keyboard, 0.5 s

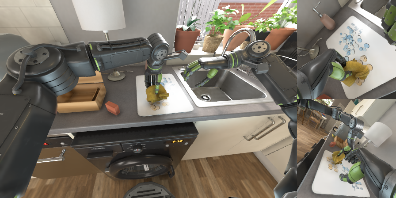R 198 242 385, -46 88 5, -88 -47 9, 51, tips 15 14 124, 21 80 125, 4 80 125, -13 80 121, -28 83 109. L 38 307 412, 1 97 -24, 6 -24 -97, 7, tips 16 -28 126, 22 -49 125, 5 -51 127, -13 -48 122, -27 -49 109. Base. Head -6 42. Camera 386, 0 67 74, 100 0 0

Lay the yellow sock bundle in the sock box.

L> a1 r9 x7
